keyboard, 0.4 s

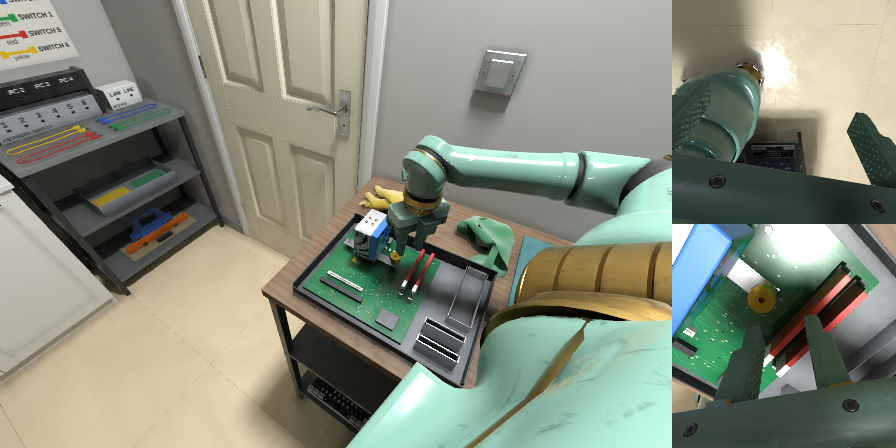R 160 460 421, 0 100 0, 94 0 34, 33. L -487 347 -322, -1 100 0, -69 -1 73, 110. Base. Head -43 43. Camera 565, 0 68 73, 100 0 0

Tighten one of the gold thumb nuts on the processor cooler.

R> a2 f2 w1 q17
